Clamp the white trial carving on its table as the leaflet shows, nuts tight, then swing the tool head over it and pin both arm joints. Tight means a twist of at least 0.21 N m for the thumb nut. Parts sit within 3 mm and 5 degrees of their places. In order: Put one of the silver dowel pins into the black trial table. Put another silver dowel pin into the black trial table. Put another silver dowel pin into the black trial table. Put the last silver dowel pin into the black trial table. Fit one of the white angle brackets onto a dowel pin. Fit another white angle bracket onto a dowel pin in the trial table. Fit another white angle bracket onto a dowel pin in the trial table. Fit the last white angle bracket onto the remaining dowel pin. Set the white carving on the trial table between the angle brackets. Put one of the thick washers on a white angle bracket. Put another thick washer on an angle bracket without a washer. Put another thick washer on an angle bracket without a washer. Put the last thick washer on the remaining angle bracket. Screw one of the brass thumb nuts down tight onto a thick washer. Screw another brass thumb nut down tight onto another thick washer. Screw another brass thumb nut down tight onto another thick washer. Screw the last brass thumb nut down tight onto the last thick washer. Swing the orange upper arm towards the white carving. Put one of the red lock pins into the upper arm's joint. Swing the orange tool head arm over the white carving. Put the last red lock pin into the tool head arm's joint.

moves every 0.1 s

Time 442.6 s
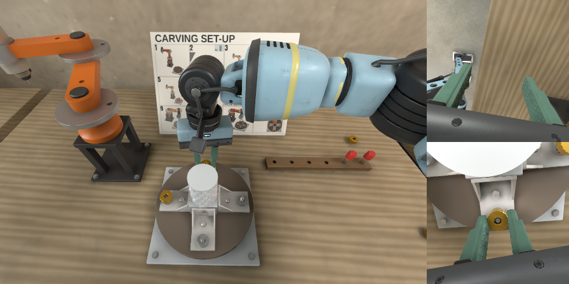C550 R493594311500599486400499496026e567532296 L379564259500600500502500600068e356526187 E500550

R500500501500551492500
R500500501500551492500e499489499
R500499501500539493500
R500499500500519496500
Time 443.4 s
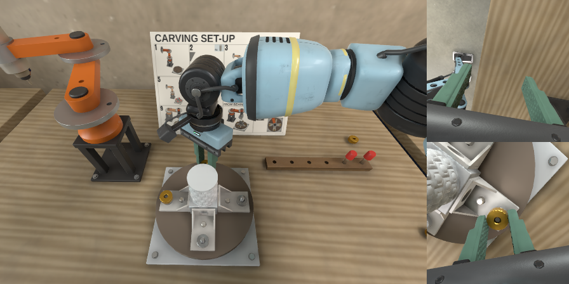C550 R493594311499599486424508565028e567529296 L379564259500600500502500600068e356526187 E500550

hold
hold
hold
R503494501500498501500
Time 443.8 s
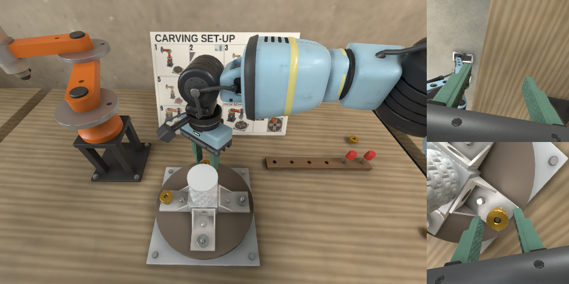C550 R493594311500599486424509565041e566528296 L379564259500600500502500600068e356526187 E500550

R507483502500494501500
R520480505500485502500
R536486510501474504500
R547494514502466504500
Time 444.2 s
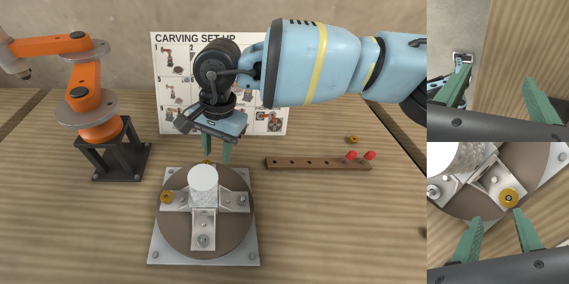C550 R502587313500599487411506546041e575526295 L379564259500600500502500600068e356526187 E500550

R550499515502463504500
R550502515501463504500
R550503515501463504500
R550504515502462504500
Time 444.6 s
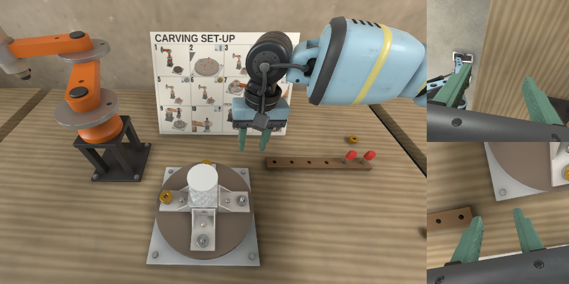C550 R524588320500599490400499491041e593529290 L379564259500600500502500600068e356526187 E500550

R550505515502462504500
R550505515502463503500e530502484
R550505515502463503500
R549504514502462503500
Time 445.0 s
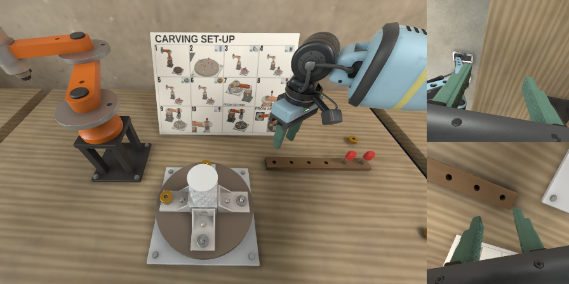C550 R547590327500600493421495439041e607531283 L379565260500600500502500600068e356526187 E500550

R550505514502462502500
R550504515502462502500
R550505515502462502500
R550505515502462502500
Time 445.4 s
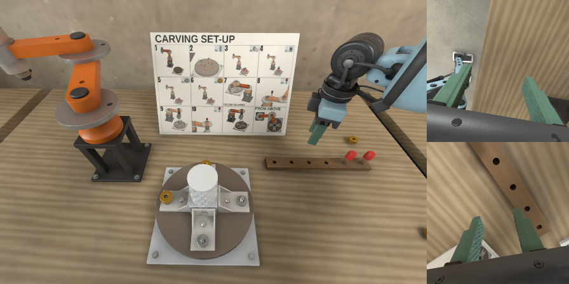C550 R569592333500600495468496405041e616534275 L379565259500600500502500600068e356526187 E500550

R550505515502463501500
R550505515502463501500
R549506515502462501500e509502491
R549508514502462500500e506502495
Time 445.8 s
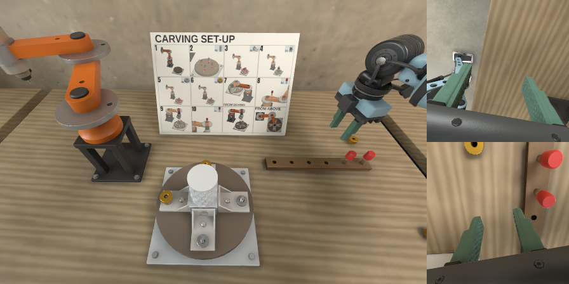C550 R591594340500600498524498403041e622535270 L379564259500600500502500600068e356526187 E500550

R549510514502463500500e504504496
R542514513502468500500e501505499
R531519509501476500500
R519517505501485500500
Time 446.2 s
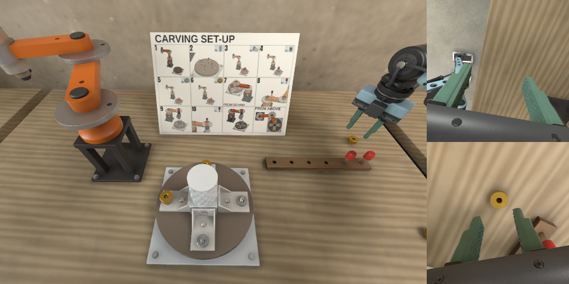C550 R609601345500600500565500424041e622538270 L379565260500600500502500600068e356526187 E500550

R507508502501493499500
R501501501
R499500500500500500500
R500500500
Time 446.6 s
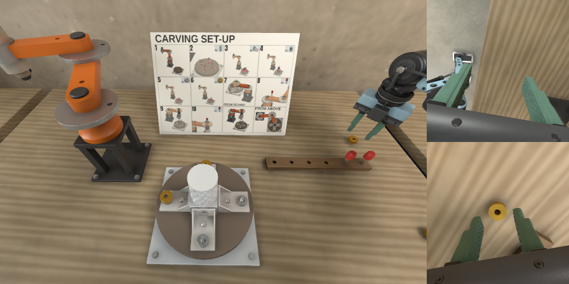C550 R611603346500600501570500429041e622539270 L379565259500600500502500600068e356526187 E500550

hold
R500504500
R499511500500499500500
R498516500
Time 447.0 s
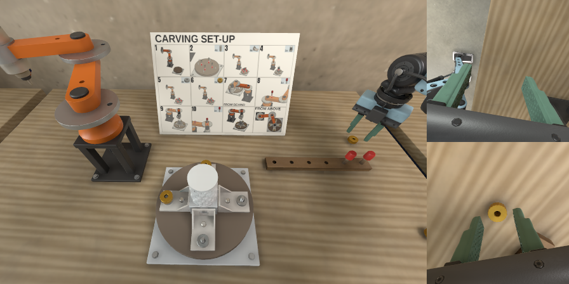C550 R611605346500600501570500429041e622540270 L379565259500600500502500600068e356526187 E500550

R499517500
R500512500
hold
R500501500500499500500
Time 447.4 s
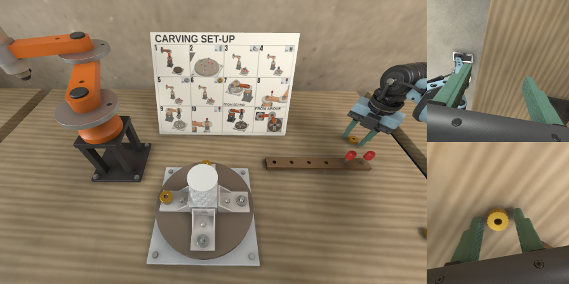C550 R611610346500600501571500429041e622542270 L379565259500600500502500600068e356526187 E500550

hold
hold
R500500500500500500460
hold
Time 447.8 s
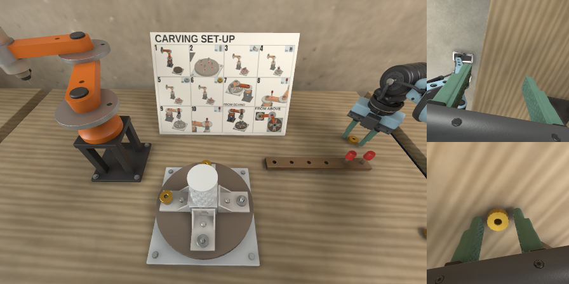C550 R611610346500600500571500430033e621542270 L379565259500600500502500600068e356526187 E500550

hold
hold
hold
hold
R496493498500498500500
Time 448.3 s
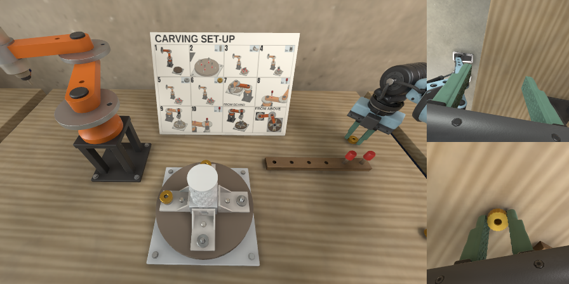C550 R610610346500600500571500430026e621542270 L379565259500600500502500600068e356526187 E500550

R490481495500493500500
R479475490500485500500
R466478484499476500500
R458483480499470500500
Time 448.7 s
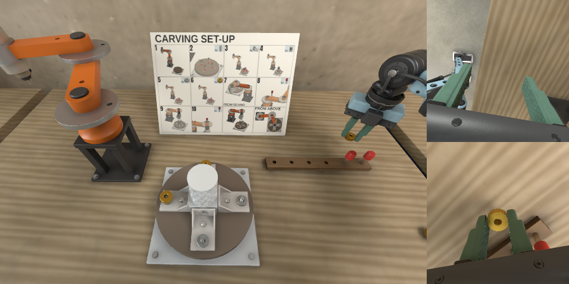C550 R599600340500600500588500453026e624539268 L379565259500600500502500600068e356526187 E500550

R455488478500467500500
R455492477500466500500
R454494477499466501500e497496504
R453494478499467501500e494494507
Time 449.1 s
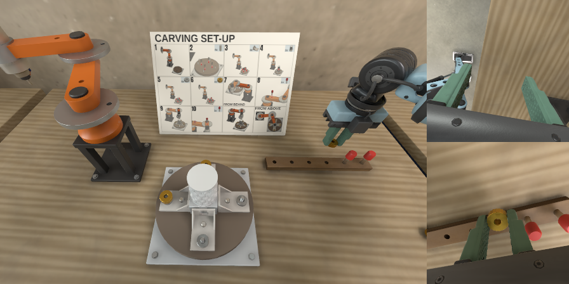C550 R579596330500600501600500502026e624536267 L379564259500600500502500600068e356526187 E500550

R453495477499467500500e491496510
R454495477500469500500e490498511
R455495477500471500500e488496512
R455494476500473501500
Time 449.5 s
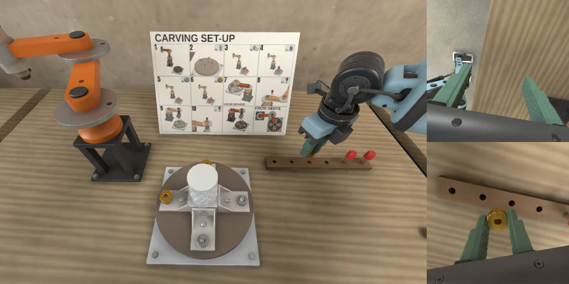C550 R559595320501600501588499547026e620535272 L379565260500600500502500600068e356527188 E500550

R455494475499475501500
R456495474499479500500
R456493474500483500500
R457493473500487500500
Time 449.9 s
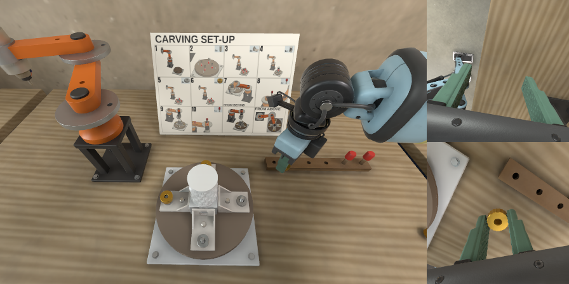C550 R539592308501600501570499571026e612534279 L379565260500600500502500600068e356526187 E500550

R458492472500492500500e474492518
R459492471500496500500
R459493469
R463497472
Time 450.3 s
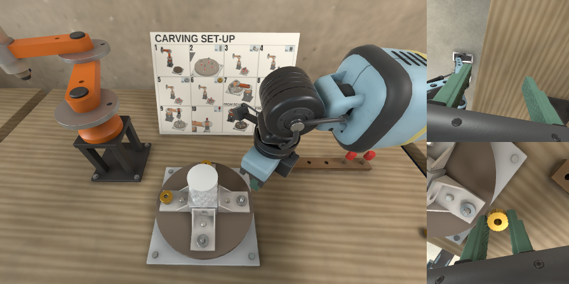C550 R521589295501600501566498575026e599531287 L379564259500600500502500600068e356526187 E500550

R470504478499500501500
R480505486
R492502494
hold
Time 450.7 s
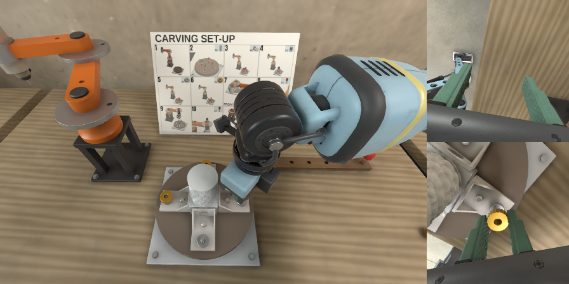C550 R514590290500600500566499575026e591532291 L379565259500600500502500600068e356526187 E500550

hold
R500500500
R500502499
R500504498500499500500
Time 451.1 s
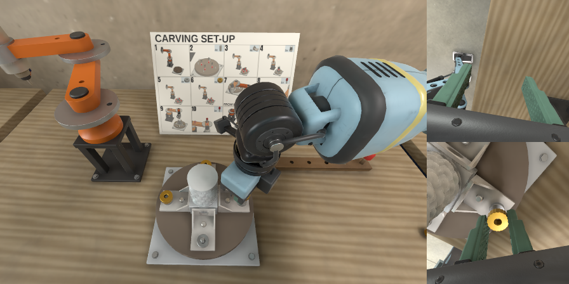C550 R514591290500600500566500575026e591532291 L379565259500600500502500600068e356526187 E500550

R500507499
R500508499
R500507500
hold
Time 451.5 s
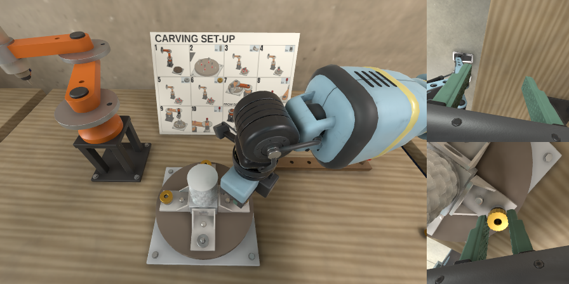C550 R514594290500600500565500576026e591534291 L379565259500600500502500600068e356526187 E500550

hold
hold
R501501500501500507500e515502494
R500500500501503514500
R501500500498522511500
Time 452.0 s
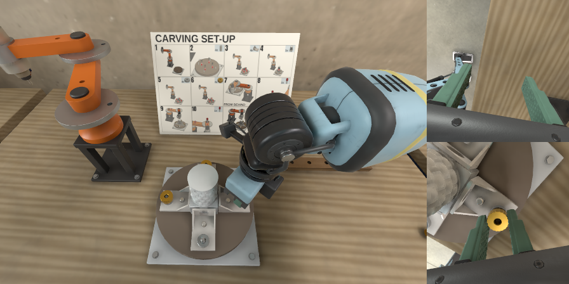C550 R514594290490599502566505575026e597535288 L379565259500600500502500600068e356526187 E500550

R501500500494541505500
R501500500492550501500e501501499
R501500500492552500500
R501500500492552501500
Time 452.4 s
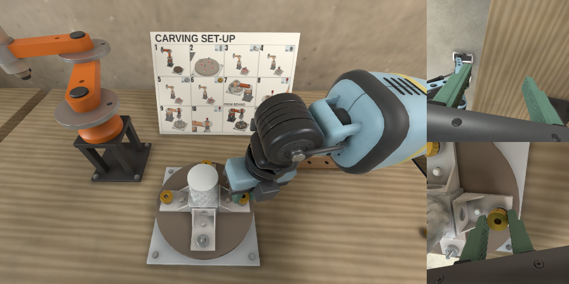C550 R514593290487599501598513515026e599537288 L379564259500600500502500600068e356526187 E500550

R501500500492551501500e502501499
R501501500492551501500
R501501500493552500500
R501501500493552500500e499500500
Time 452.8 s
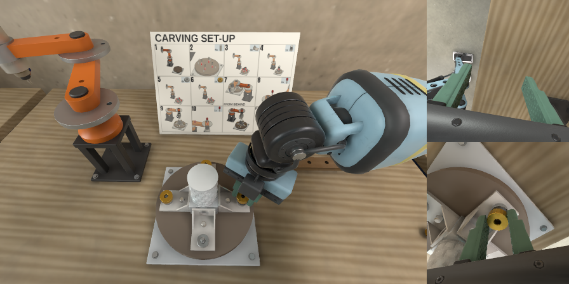C550 R514593290486599501579512440026e599537287 L379564259500600500502500600068e356526187 E500550

R501501500493551500500
R501501500492551500500
R501501500492552500500
R501500500493551500500e501499499
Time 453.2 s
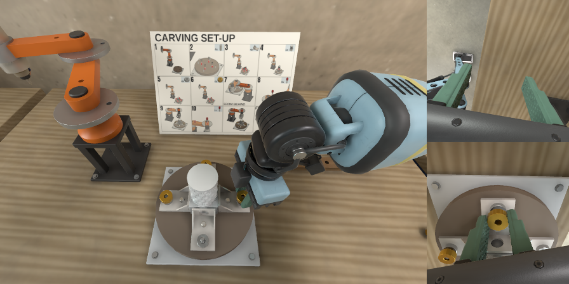C550 R514593289486599500513502401026e599538287 L379564259500600500502500600068e356526187 E500550

R501500500493551500500
R501500500492551500500
R501500500492551500500e501501500
R501500500492551500500
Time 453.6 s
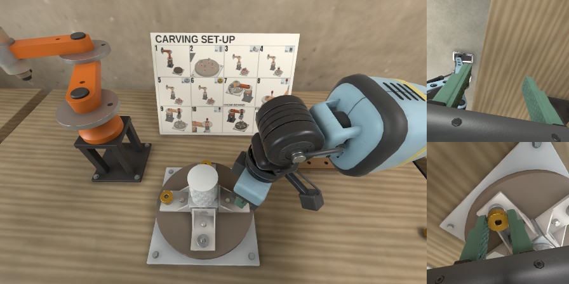C550 R514594290486599502440493420026e599539287 L379565260500600500502500600068e356526187 E500550

R500500500492552500500
R500500500492552501500e500501500
R501500501492551501500
R501500501492551501500
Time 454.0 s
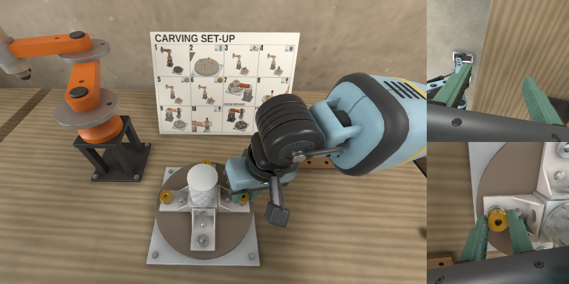C550 R514594289486599501402486487027e599539287 L379564259500600500502500600068e356526187 E500550

R501500501493551500500e500501500
R501500501493551500500
R501500501493552500500
R501500500493552500500e500500500
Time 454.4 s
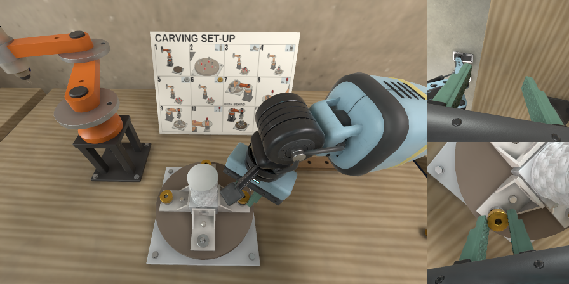C550 R514593289486599501422488561026e599540287 L379564259500600500502500600068e356526187 E500550

R501500500493548500500
R501500500496529500500
R501500500499510500500
hold
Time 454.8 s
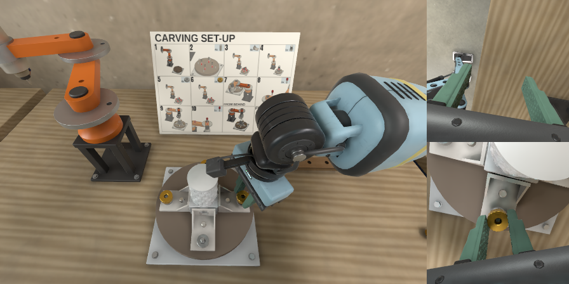C550 R514593289486599501457493590026e599540287 L379564259500600500502500600068e356526187 E500550

hold
R501501500500499500511
hold
hold
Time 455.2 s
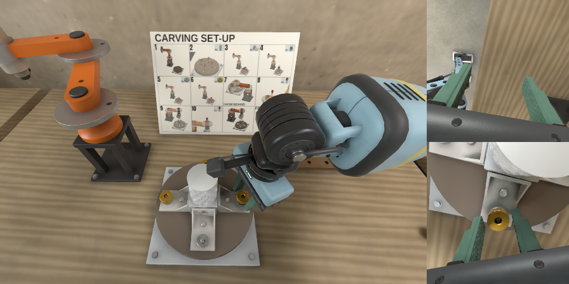C550 R514594289486599501457493590037e599540287 L379564259500600500502500600068e356526187 E500550

hold
R500499500501496500500
R500499500503479500500
R500500500506460500500e499497500
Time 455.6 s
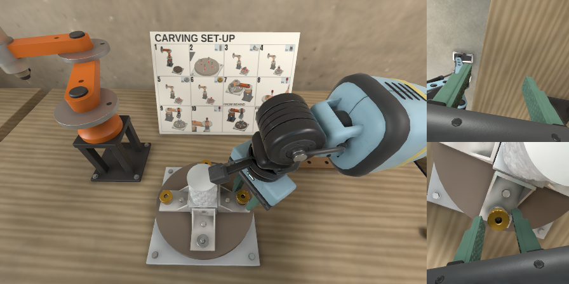C550 R514594289486599501438490578037e599540287 L379564259500600500502500600068e356526187 E500550

R500500500507451500500
R500500500507449500500
R500500500507449500500e500498500
R500500500508449500500
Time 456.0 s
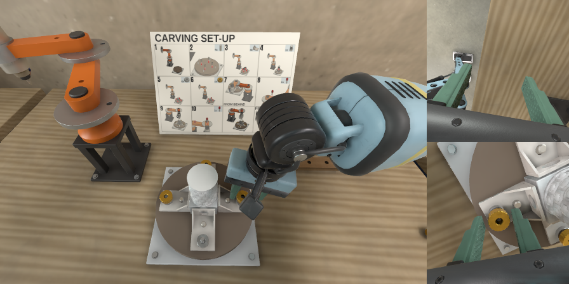C550 R514594289486599501402486511037e599539287 L379564259500600500502500600068e356526187 E500550

R500500500508449500500
R500500500507449500500e499497500
R500500500507449500500
R500500500507449500500
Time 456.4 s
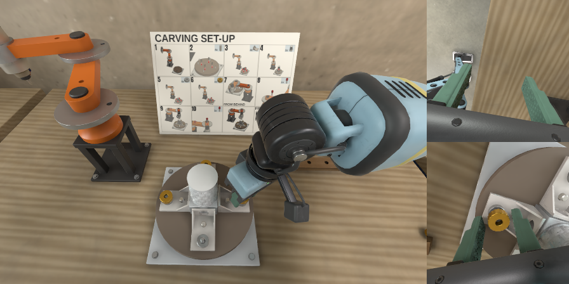C550 R514594289486599501423489438037e599539287 L379564259500600500502500600068e356526187 E500550

R500500500507449500500
R500500500508449500500e499496500
R500500500508449500500
R500500500507449500500
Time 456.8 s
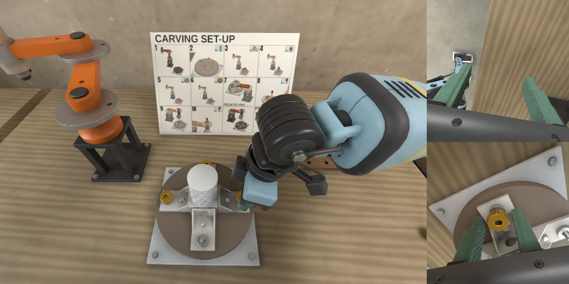C550 R514594290486599501489499401037e599538287 L379565259500600500502500600068e356526187 E500550

R500500500507449500500
R500500500507449500500e500497500
R500500500507449500500
R500500500508450500500
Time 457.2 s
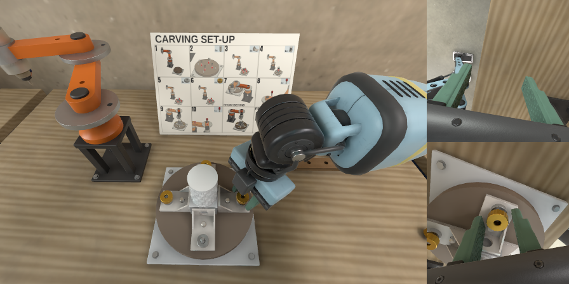C550 R514594290486599501562509422037e599538287 L379565260500600500502500600068e356526187 E500550

R500500500508450500500
R500500500507449499500e500497501
R500500500507449499500
R500500500507449500500
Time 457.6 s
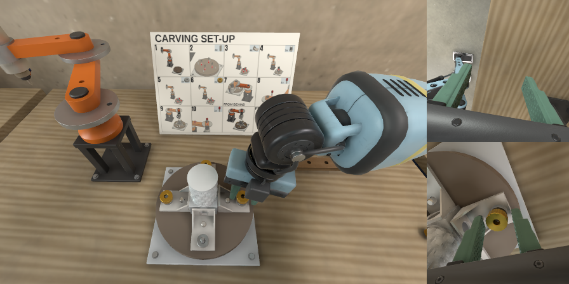C550 R514594290486599501598514489037e599537287 L379565259500600500502500600068e356526187 E500550

R500500500507449500500e500498500
R500500500507449500500
R499500500507449500500
R500500500507449500500e500498500
